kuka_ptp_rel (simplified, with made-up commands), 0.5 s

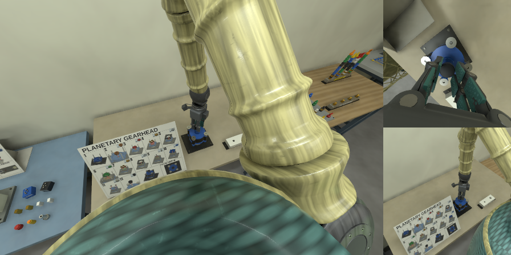R joints 137 -11 -8 129 -121 16 86, 554 -235 162, 0 0 -100, 61 -79 0, 29. Torso joints 803. Base. Head -21 53. Camera 119 -27 792, 55 -22 -80, -37 -93 0

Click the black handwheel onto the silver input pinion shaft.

PTP_REL {A1 -1.00, A2 0.85, A3 0.40, A4 -0.28, A5 0.64, A6 -1.19, A7 -0.85}
GRIP(19.3)
